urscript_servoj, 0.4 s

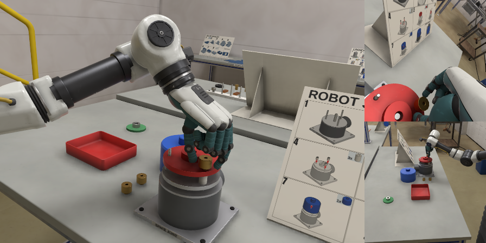R joints 47 42 62 0 -89 51, 497 -663 151, 0 0 -100, 23 -97 0, 18, tips 16 24 124, 15 70 126, 7 43 74, -10 40 66, -22 39 59. Torso joints 335. Base. Camera 79 -900 387, 77 54 -33, 60 -80 8
servoj([0.8270, 0.7278, 1.0793, -0.0029, -1.5604, 0.8870])
rq_move(208)
set_thumb([0.016, 0.024, 0.124])
set_index([0.015, 0.070, 0.126])
set_middle([0.007, 0.043, 0.074])
set_ring([-0.010, 0.040, 0.066])
set_little([-0.022, 0.039, 0.059])
set_torso([0.335])
set_base([0.000, 0.000, 0.0000])

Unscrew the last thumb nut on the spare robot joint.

servoj([0.8309, 0.7247, 1.0734, -0.0072, -1.5620, 0.8825])
rq_move(222)
set_thumb([0.016, 0.028, 0.124])
set_index([0.015, 0.066, 0.125])
set_middle([0.007, 0.043, 0.073])
set_base([0.000, 0.000, 0.0005])
